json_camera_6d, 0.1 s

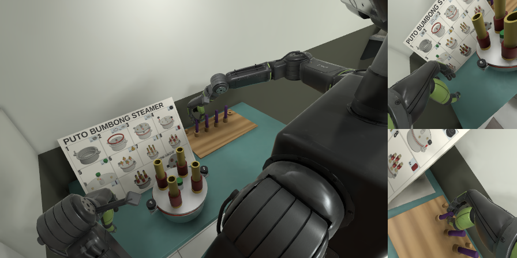R 12 -42 929, 6 78 62, -91 -22 36, 8, tips 15 33 124, 24 56 125, 6 56 125, -10 41 60, -21 40 54. L -217 239 521, 5 78 62, 35 57 -75, 41, tips 15 -19 124, 23 -75 125, 6 -75 125, -10 -40 66, -22 -39 60. Base. Camera 1470, -6 -78 -62
{"right": {"position": [0.012, -0.042, 0.929], "rotation": [-0.415, 0.582, -0.699, -0.908, -0.215, 0.359], "gripper": 0.008, "thumb": [0.015, 0.033, 0.124], "index": [0.024, 0.056, 0.125], "middle": [0.006, 0.056, 0.125], "ring": [-0.010, 0.041, 0.060], "little": [-0.021, 0.040, 0.054]}, "left": {"position": [-0.217, 0.239, 0.521], "rotation": [0.935, -0.257, 0.243, 0.350, 0.566, -0.747], "gripper": 0.041, "thumb": [0.015, -0.019, 0.124], "index": [0.023, -0.075, 0.125], "middle": [0.006, -0.075, 0.125], "ring": [-0.010, -0.040, 0.066], "little": [-0.022, -0.039, 0.060]}, "base": [0.000, 0.000, 0.000]}

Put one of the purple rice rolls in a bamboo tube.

{"right": {"position": [0.012, -0.049, 0.923], "rotation": [-0.415, 0.582, -0.699, -0.908, -0.216, 0.359], "gripper": 0.000, "thumb": [0.016, 0.038, 0.123], "index": [0.023, 0.053, 0.124], "middle": [0.006, 0.054, 0.124], "ring": [-0.010, 0.041, 0.059], "little": [-0.021, 0.040, 0.054]}, "left": {"position": [-0.217, 0.239, 0.521], "rotation": [0.935, -0.257, 0.244, 0.350, 0.566, -0.747], "gripper": 0.041, "thumb": [0.015, -0.019, 0.124], "index": [0.023, -0.074, 0.125], "middle": [0.006, -0.075, 0.125], "ring": [-0.010, -0.040, 0.066], "little": [-0.021, -0.039, 0.060]}, "base": [0.000, 0.000, 0.000]}
